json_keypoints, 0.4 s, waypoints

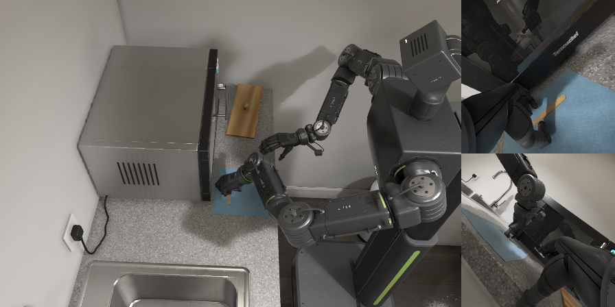R 393 -197 942, 61 20 -76, 73 23 64, 81, tips 13 -10 103, 18 89 104, 3 90 105, -10 90 102, -24 88 86. L 546 -51 912, 0 0 -100, -100 0 0, 15, tips 14 -20 91, 14 -59 92, 5 -37 62, -9 -34 55, -18 -33 48. Camera 523 769 2133, 2 -63 -78, -100 -4 1
{"right": {"points": [319.6, -220.2, 1034.1, 356.5, -208.3, 909.9, 429.8, -184.8, 974.7], "thumb": [12.6, -10.3, 103.3], "index": [17.7, 89.0, 104.3], "middle": [3.4, 89.6, 105.2], "ring": [-10.5, 90.0, 102.1], "little": [-23.6, 87.9, 85.7]}, "left": {"points": [545.7, -50.0, 1031.9, 528.2, -50.6, 911.9, 563.7, -50.5, 912.0], "thumb": [14.3, -19.8, 90.7], "index": [14.0, -58.8, 91.6], "middle": [5.2, -36.8, 61.9], "ring": [-8.6, -34.0, 54.6], "little": [-18.2, -33.4, 48.2]}}

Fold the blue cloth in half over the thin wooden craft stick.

{"right": {"points": [319.6, -220.0, 1034.2, 356.4, -208.3, 909.9, 429.8, -184.7, 974.6], "thumb": [12.5, -10.3, 103.3], "index": [17.8, 89.0, 104.3], "middle": [3.3, 89.5, 105.3], "ring": [-10.6, 89.9, 102.2], "little": [-23.7, 87.8, 85.8]}, "left": {"points": [526.6, -42.1, 1066.6, 514.2, -42.3, 945.9, 550.0, -43.6, 947.6], "thumb": [14.2, -19.4, 90.8], "index": [13.5, -58.9, 91.5], "middle": [5.2, -37.0, 62.5], "ring": [-8.7, -33.8, 55.0], "little": [-17.6, -33.4, 48.6]}}
